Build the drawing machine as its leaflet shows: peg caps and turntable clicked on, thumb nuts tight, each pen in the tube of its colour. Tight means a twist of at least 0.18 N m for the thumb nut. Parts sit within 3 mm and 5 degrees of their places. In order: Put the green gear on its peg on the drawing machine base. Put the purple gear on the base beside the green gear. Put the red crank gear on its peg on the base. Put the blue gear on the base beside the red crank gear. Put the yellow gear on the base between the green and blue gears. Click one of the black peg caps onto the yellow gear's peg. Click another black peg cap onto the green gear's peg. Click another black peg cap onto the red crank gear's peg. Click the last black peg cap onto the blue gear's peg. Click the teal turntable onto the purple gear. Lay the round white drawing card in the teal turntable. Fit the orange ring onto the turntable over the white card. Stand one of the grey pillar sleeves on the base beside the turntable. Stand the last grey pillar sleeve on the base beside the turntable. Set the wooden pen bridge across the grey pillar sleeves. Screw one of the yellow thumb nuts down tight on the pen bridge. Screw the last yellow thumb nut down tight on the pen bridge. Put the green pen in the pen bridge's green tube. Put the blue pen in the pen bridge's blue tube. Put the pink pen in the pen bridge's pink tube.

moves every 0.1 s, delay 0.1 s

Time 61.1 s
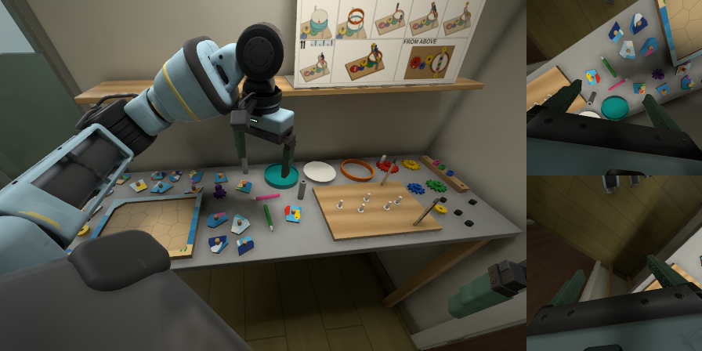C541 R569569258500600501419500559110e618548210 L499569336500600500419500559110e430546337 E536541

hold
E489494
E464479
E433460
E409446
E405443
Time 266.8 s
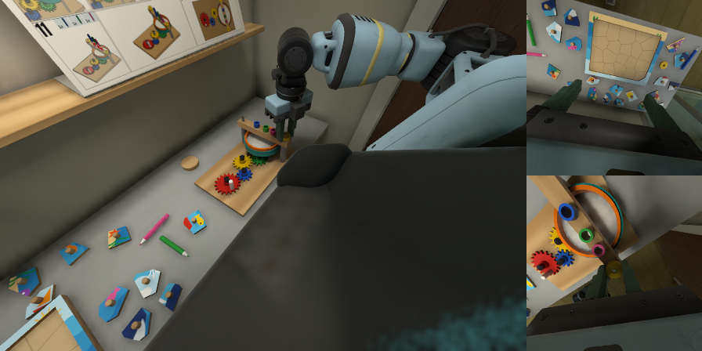C552 R516592357500600501584500554027e592538345 L391564233500600500442500419110e391541164 E445552

R499500500500522500500
R499501500500543500500
R499501500500551500500
R499501500500551500500
R499501500500551501500
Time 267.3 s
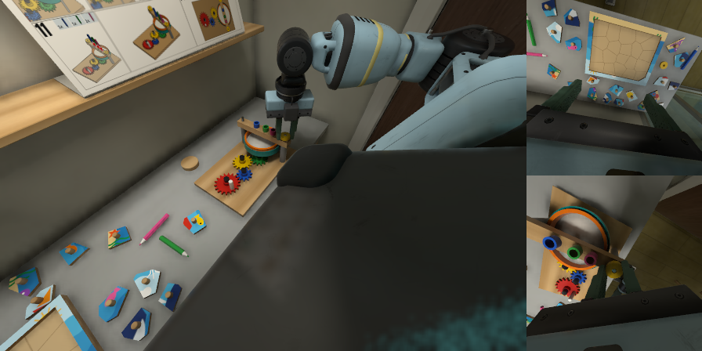C552 R516592357500600501598500479027e592539345 L391564233500600500442500419110e391541164 E445552

R499501500501551501500
R499501500501551500500
R499501500500551501500
R499501500500551501500
R498501500500551501500
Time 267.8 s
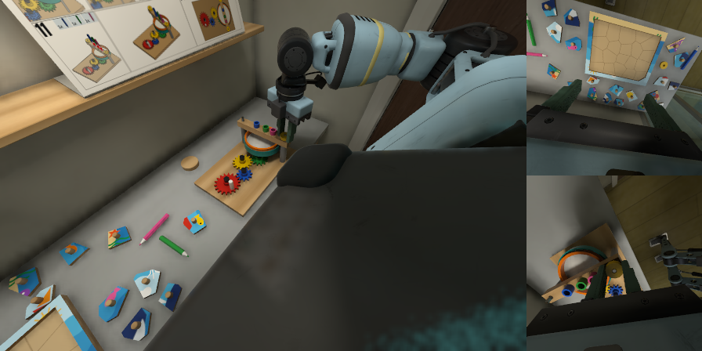C552 R516592357500600501548501412027e592537345 L391564233500600500442500419110e391541164 E445552

R498501500501551501500
R498501500501551501500
R498501501501551501500
R498501501501551501500
R498501501501551501500
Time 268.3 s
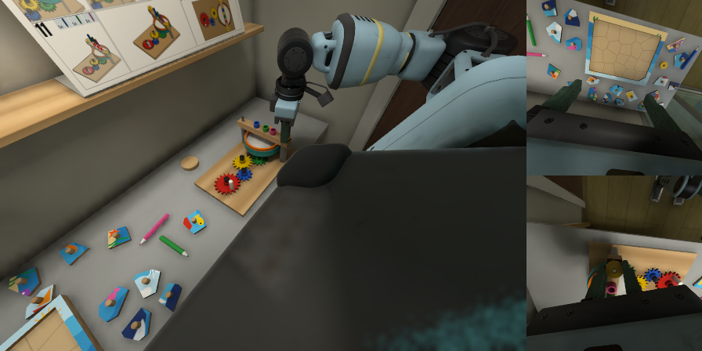C551 R516592357500600501456501410027e592538345 L391564233500600500442500419110e391541164 E445552

R499501501501551501500
R499501501501550501500
R499501501501549500500
R499501501501537500500
R499501501501525500500
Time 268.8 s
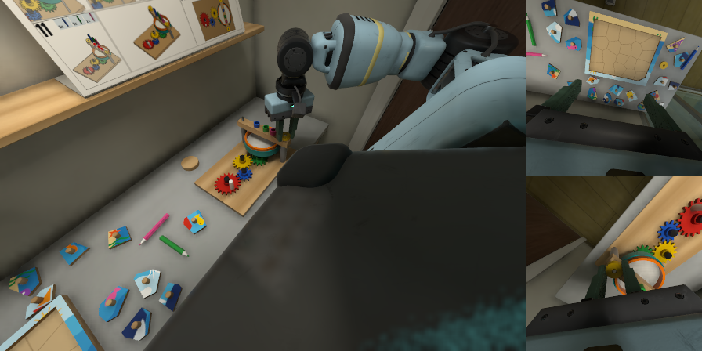C552 R516592357500600501403500476027e592538345 L391564233500600500442500419110e391541164 E445552

R499501501501519500500
R499501501501518500500
R499501501501518500500
R499501501501518500500
R499501501501517500500
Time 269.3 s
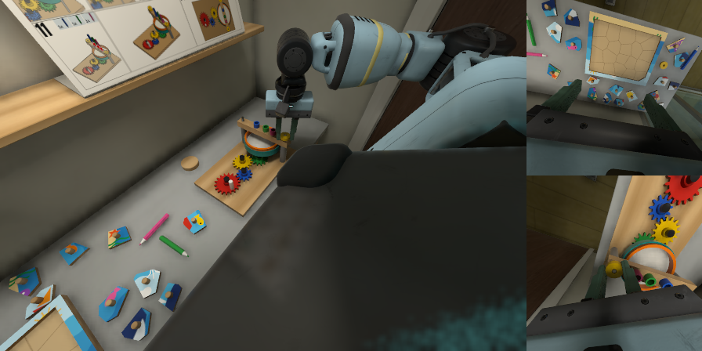C551 R516592357500600501401500515027e592538345 L391564233500600500442500419110e391541164 E445552

R499501501501517500500
R499501501501518500500
R499501501500517500500
R499501501500513500500
R499501501500509500500
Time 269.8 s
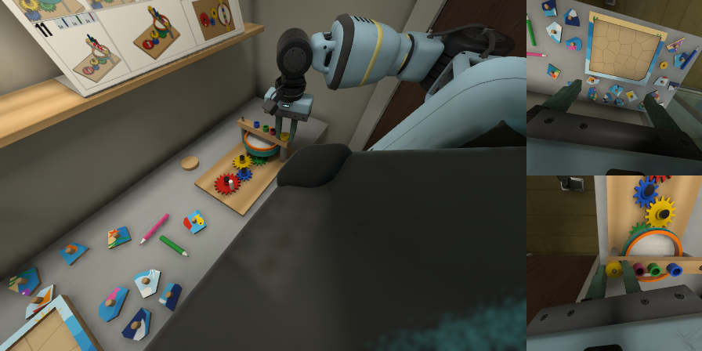C551 R516592357500600501409500542027e592538345 L391564233500600500442500419110e391541164 E445552

R500500500500499500500
hold
hold
hold
hold
R499500500500511500500
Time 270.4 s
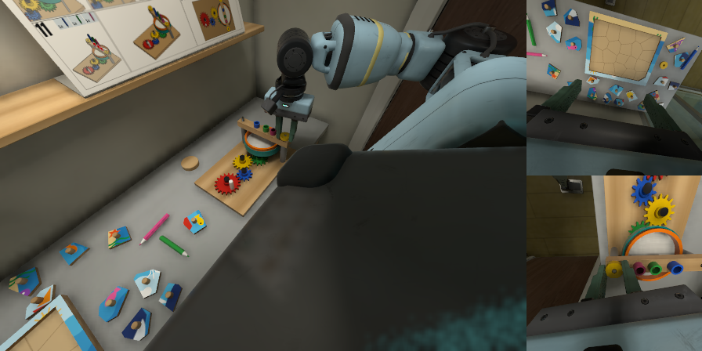C552 R516592357500600501408500540027e592538345 L391564233500600500442500419110e391541164 E445552

R499500500500521500500
R500500500500516500500
hold
R500500500500502500500
hold
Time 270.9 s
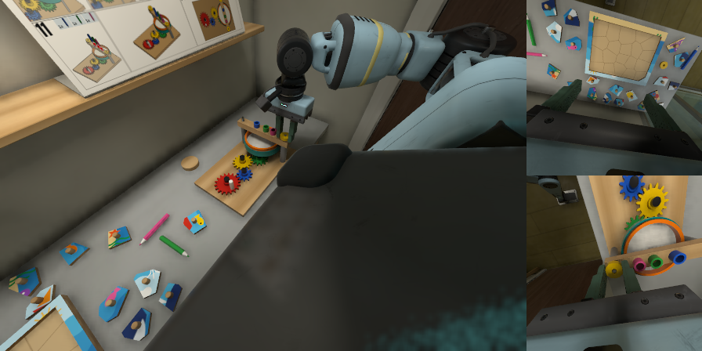C552 R516592357500600500418500557027e592538345 L391564233500600500442500419110e391541164 E445552

R500500500500501500514
R500500500500501500507
hold
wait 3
E507500
E530500
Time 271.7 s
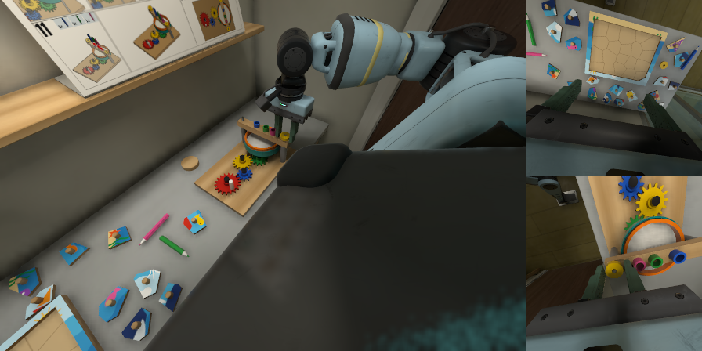C552 R516592357500600500418500558034e592538345 L391564233500600500441500419110e391541164 E446552

E563500
E596500
E621500
E631500
E627500
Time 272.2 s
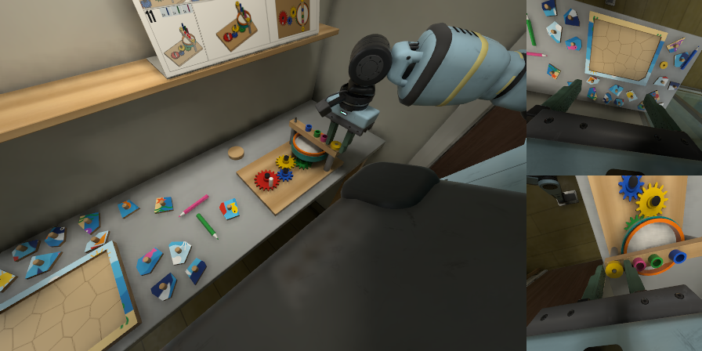C552 R574592334500600500456500590034e635538287 L405564285500600499410500457110e372541224 E474552

E608500
E575499
hold
hold
hold
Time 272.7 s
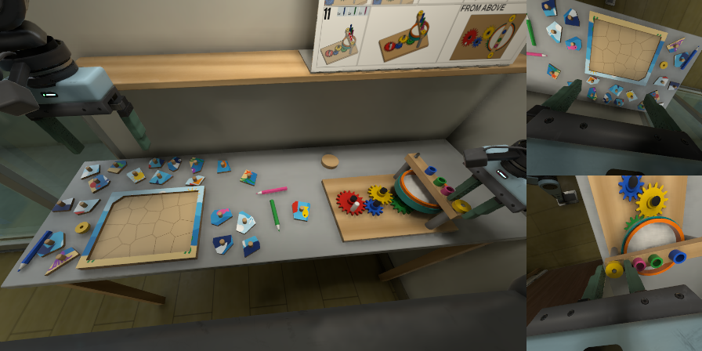C551 R607592297500600500493500600034e646538231 L432564317500600499400500495110e379541273 E497552

hold
hold
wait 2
R500494501 L494506498500504500460e493498493
R499488501500499500500 L488512497500509500460e487495486
R493485501500496500500 L481518495500513500460e482495480
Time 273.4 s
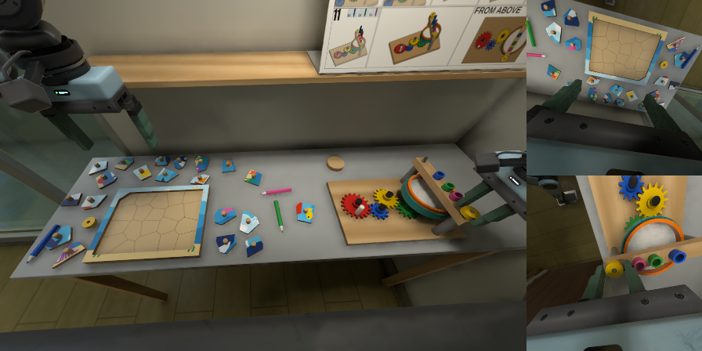C551 R608590296500600500494500600034e645539230 L431566317500600499400500500102e376540271 E497552

R487487502500492500500 L477522494500516500460e479495475
R479494504500487500500 L475525493500518500462e480500475
R473499507500483500500e489536530 L475523494501518500500e483503477
R470503507499481500500e490520528 L475524493500518500500
R470501507500481500500e490510526 L475523493500518500500
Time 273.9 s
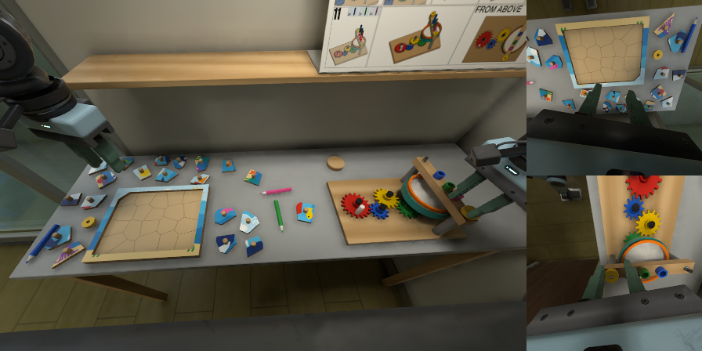C551 R598586299500600501472499596034e642557242 L419578313500600500405500531042e366540258 E497552

R470503506500481500500e489508526 L475525493500518500500
R471503506500481500500e489505525 L475524494500518500500
R471503506500482500500e489500525 L475524494500518500500
R470503506500482500500e488500525 L476525493500518500500
R470502506500481500500e487498525 L475525493501518501500
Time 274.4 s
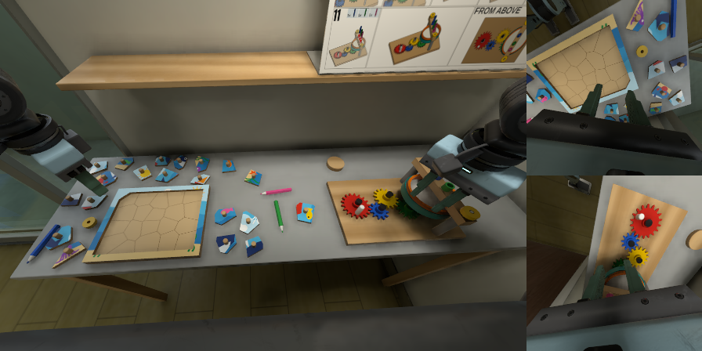C551 R582587302501600501441500581034e635560257 L405591310500600499421501561042e360545247 E497552

R471502506500481501500e488494523 L475524493501517501500
R471503507500481501500e487494523 L475524493500517500500
R471503507500481500500e487491523 L476524493500518500500
R471502506500482500500e485490523 L476524494500518500500
R471502506500482501500e486489521 L477524494500516500500
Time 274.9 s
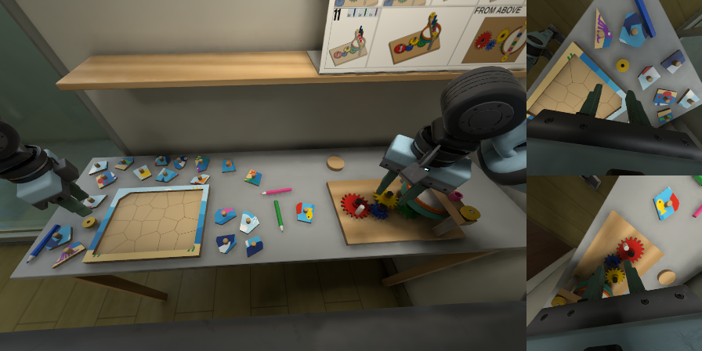C551 R564589306501600500414500552034e628556270 L390606306500600500449500586042e357547237 E497552

R470503506500481501500e483490522 L483523495500512500500
R471503506500481500500e481494522 L489520497500508500500
R471503507500482500500e481493521 L495511499
R473504506500483500500e481495519
R480507504500487500500e485501513
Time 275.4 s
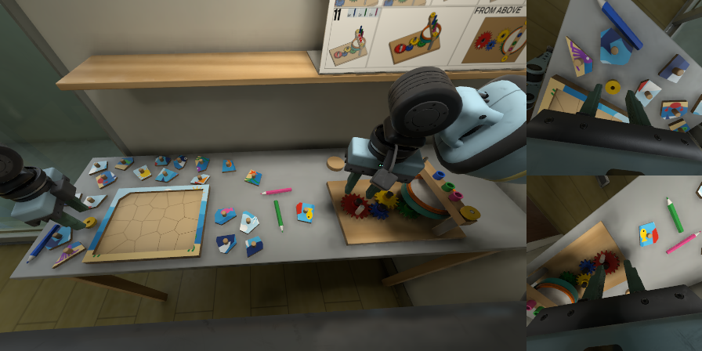C551 R548591310500600500402500519034e618552281 L385614304500600500460501592042e356548234 E497552

R487510503500491500500
R494508502
R498503500500499501500
L500500500
hold
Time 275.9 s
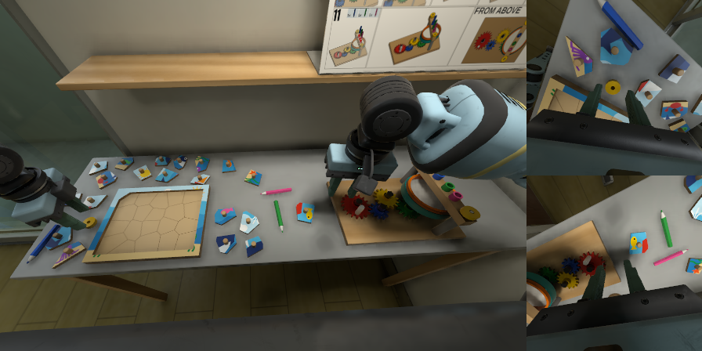C551 R545594310500600500401500511034e615553283 L385614304500600500460500592042e356548234 E497552

L500501500
L501508499
L502514499
L502516499501500501500
L501514500
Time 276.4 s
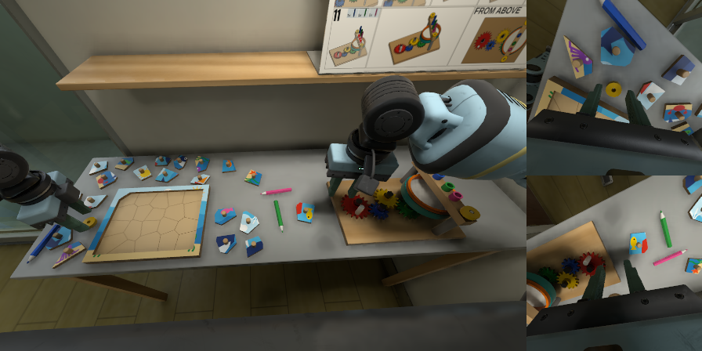C551 R545594310500600500401500511034e615553283 L386619304500600500460500592042e356549234 E497552

L501508500500500500500
hold
L500500500
hold
L500500500500500500460
L500500500500500500460
L500500500500500500460
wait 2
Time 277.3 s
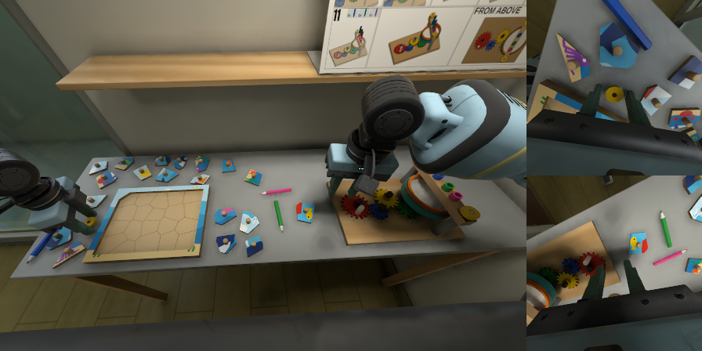C551 R545594310500600500401500511034e615553283 L386621304500600500460500592042e356549235 E497552

hold
L500500500500500500468
hold
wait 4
L500496500
L501491500
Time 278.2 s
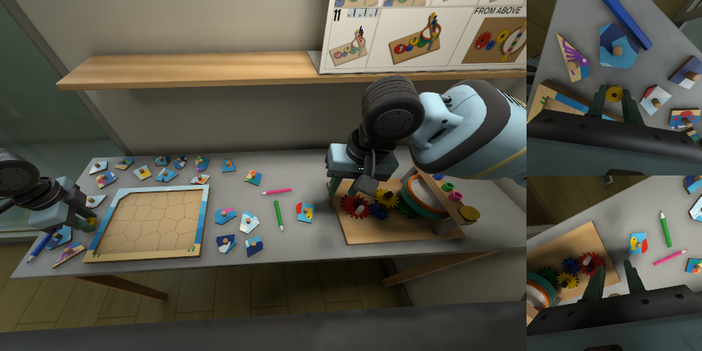C551 R545594310500600500401500511034e615553283 L386620304500600500460500592028e356549235 E497552

L509486502
L519483505
L531484509500501500500
L541486511500502500500
L546489512
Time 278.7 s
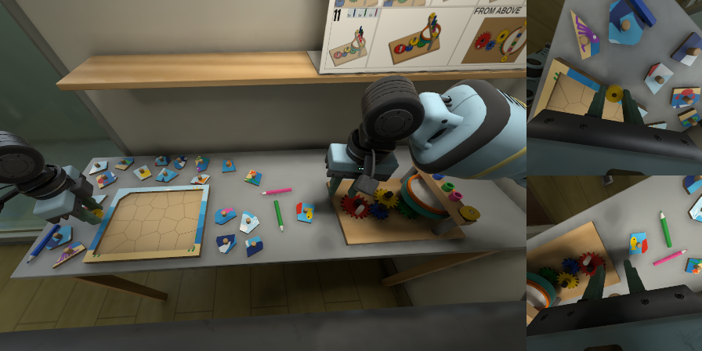C551 R545594310500600500401500511034e615553283 L401612308500600501462499592028e359550242 E497552

L547493512500501500500
L547495513500502500500
L547497513
L547499513500501500500
L548500513500502500500e525503536
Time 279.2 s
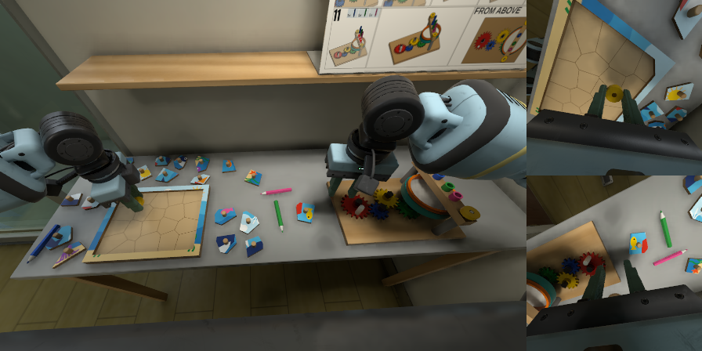C551 R545594310500600500401500511034e615553283 L427610315499600500464499593028e369554261 E497551

L547500513
L547500513500501500500
L548501513500502499500
L548502513
L547504512501501500500
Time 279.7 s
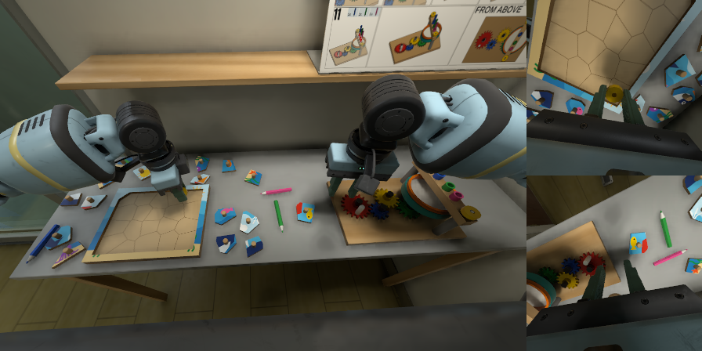C551 R545593310500600500401500511034e615553283 L451610321500600500466500594028e387556279 E497552

L546507512501502500500
L545509512e539503522
L541510511500501500500
L532510509
L520511505
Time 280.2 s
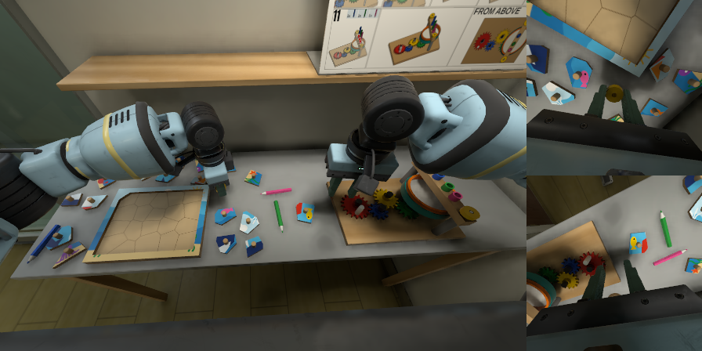C551 R545594310500600500401500511034e615553283 L473615327499600500469500595028e406560290 E497551

L509506503
hold
L500500500
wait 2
L500502500
L500504500
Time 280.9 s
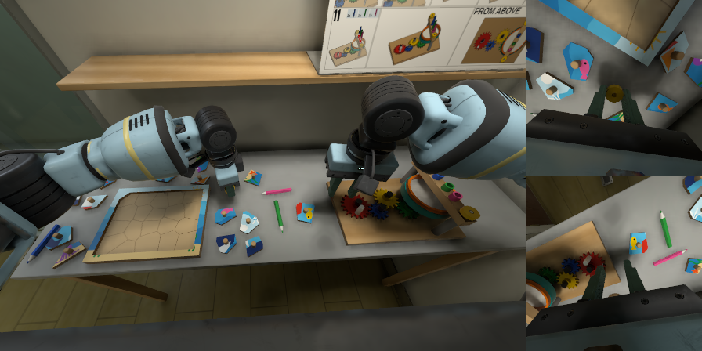C551 R545594310500600500401500511034e615553283 L476617327500600501469499595028e409561290 E497552

L500505500500501500500
L500505500
L500505500
L500505500
L500505500
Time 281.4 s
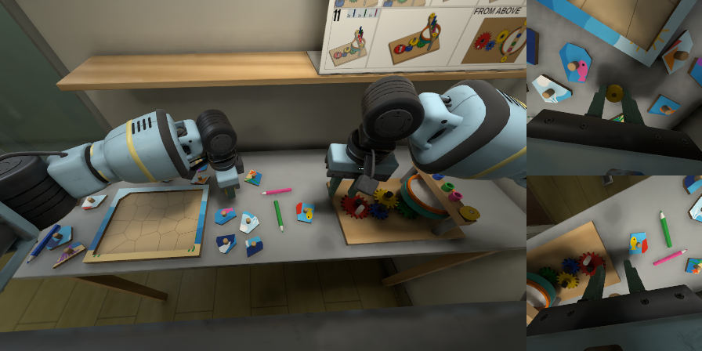C551 R545594310500600500401500511034e615553283 L476620327500600501469499595028e409562290 E497552

L500505500
L500505500
L500504500
L500500500
hold
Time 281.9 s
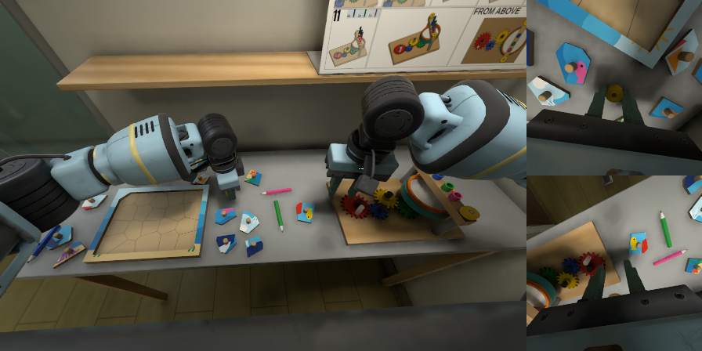C551 R545594310500600500401500511034e615553283 L476621327500600501469499595028e409563290 E497552

hold
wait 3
L500500500500500500515
L500500500500500500507
hold
hold
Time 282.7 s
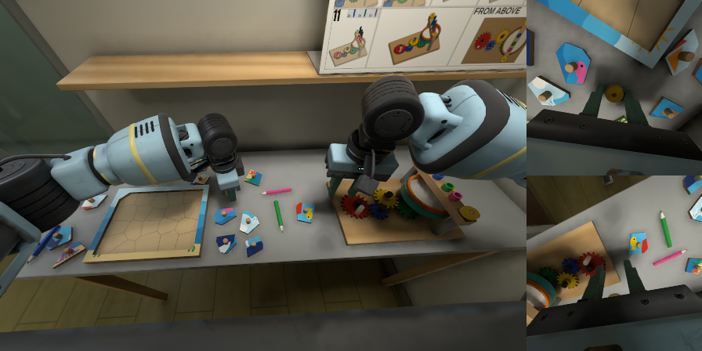C551 R545594310500600500401500511034e615553283 L476621327500600501469499595035e409563290 E497552

hold
hold
R490503503500498500508 L500493500
R478506506500496500500 L498485499
R466510509500494500500 L491483497500497500500
R458513511500493500500 L481485493500494500500
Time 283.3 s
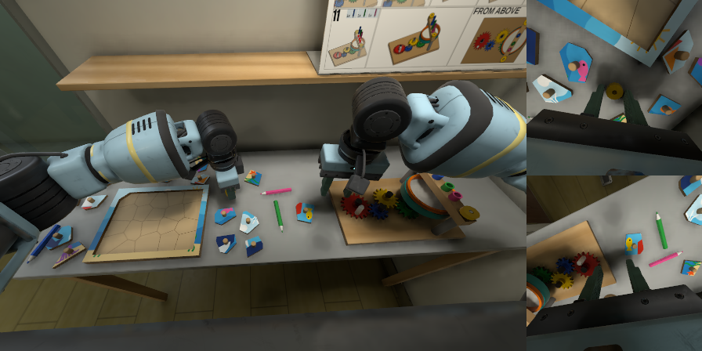C551 R538596312500600500400500507042e608555288 L475617327500600501469499595035e407561290 E497552

R454514512501492500500 L468490488500491500500
R454513512501492500500 L458495484500488500500
R454512512501492500500e458503516 L453498482500486500500
R454511512501492500500e456500514 L452499482500486500500
R454510513501492500500 L452499481499486500500
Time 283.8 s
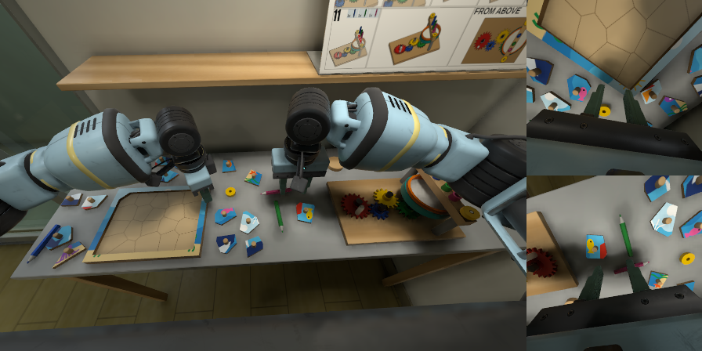C551 R511603320500600501400500491042e584558298 L452613319499600501447499585035e387560278 E497552

R453510513500492500500 L452498481499486500500e462493467
R453509513500492500500 L452498482499486500500e464491465
R453507512501492500500 L452498482500486500500e467491463
R455507512501492500500 L452499482500486500500
R458509511501493501500 L451499481499486500500
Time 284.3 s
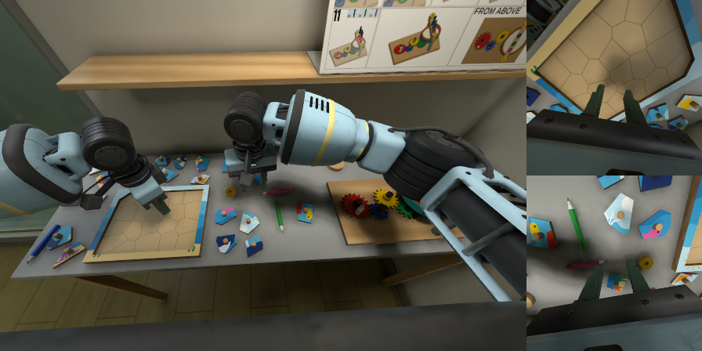C551 R486608327501600500403501476042e558558301 L426612309499600501427499568035e367555259 E497552

R470511509501495501500 L452498481499486500500
R483511506501497500500 L453498482500486500500
R493507503 L453498482500486500500
L452498481500486500500
R500500500 L452498481500486500500
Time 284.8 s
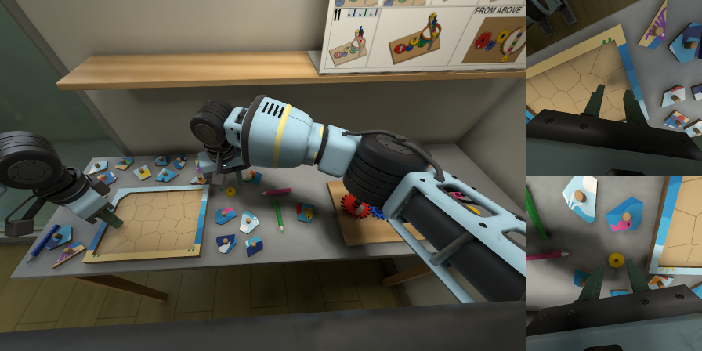C551 R476612330500600501404501471042e547559300 L402611300500600500413500548035e357550235 E497552

R500500500 L451498482500486500500
L452499482500486500500
L452499482500486500500
R500500500500499500500 L453499482500486500500
L456500483500487500500
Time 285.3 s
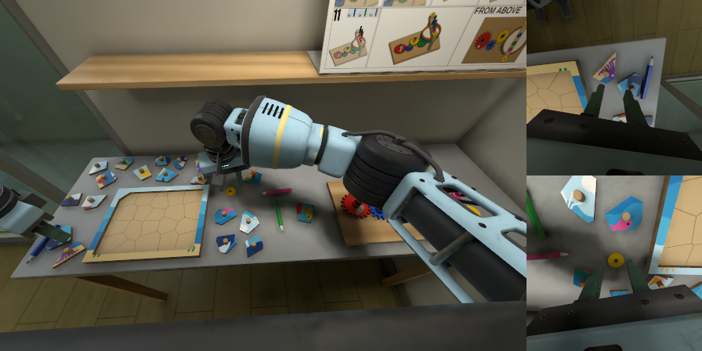C551 R476612330500600501404501470042e547559300 L373610289500600500402500521035e353542216 E497552

L467505487500491500500
L480509492499494500500
L490506497
hold
hold
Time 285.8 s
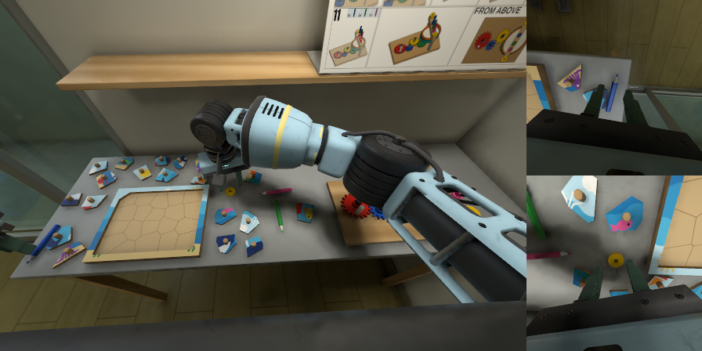C551 R476612330500600501405501470042e547559300 L363612285500600499401500511035e353540211 E497552

L501500500
hold
hold
R499507498
R498514495500501501500
R499516496
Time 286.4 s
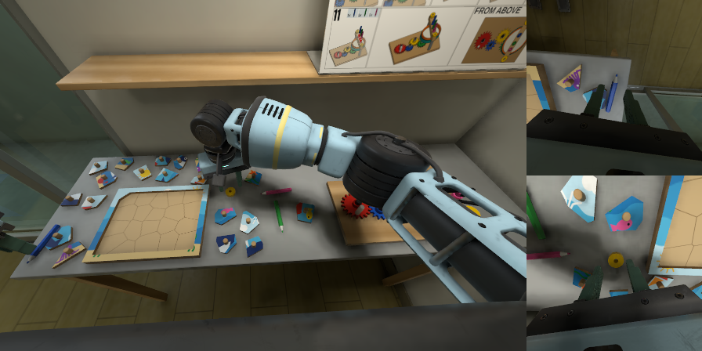C551 R476614329500600501405501470042e547561299 L363612285500600499401500511035e353540211 E497552

R500513499
R500508500
hold
hold
hold
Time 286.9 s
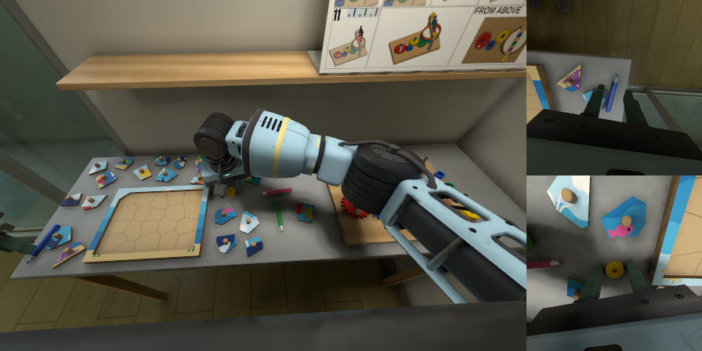C551 R476619328499600501404500471042e547563299 L363612285500600499401500511035e353540211 E497552

R500500500500500500460
R500500500500500500460
R500500500500500500460
hold
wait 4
R500496500e501495501
